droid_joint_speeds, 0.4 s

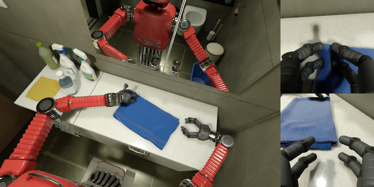R joints 63 50 -21 47 -65 100 -173, 619 -433 43, 24 90 -38, 97 -26 0, 43, tips 18 -30 147, 18 29 147, -18 29 147, -18 -29 146. L joints 94 17 -85 84 -129 61 -26, 715 -40 37, 66 -29 -70, -26 -95 15, 13, tips 18 14 146, 18 -14 147, -18 -16 147, -18 15 147. Torso joints 313. Camera 257 -206 922, 48 11 -87, 32 -95 5

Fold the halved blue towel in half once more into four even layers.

[0.00, 0.00, 0.00, 0.00, 0.00, 0.00, 0.00, 0.66, 0.000, 0.000, 0.000, 0.000, 0.000, 0.000, 0.000, 0.000, 0.000, 0.000, 0.000, 0.000, 0.04, -0.05, -0.04, -0.02, -0.03, 0.08, -0.01, 0.97, 0.000, -0.011, 0.000, 0.000, 0.013, -0.001, 0.000, 0.011, -0.001, 0.000, -0.003, 0.000, 0.000]
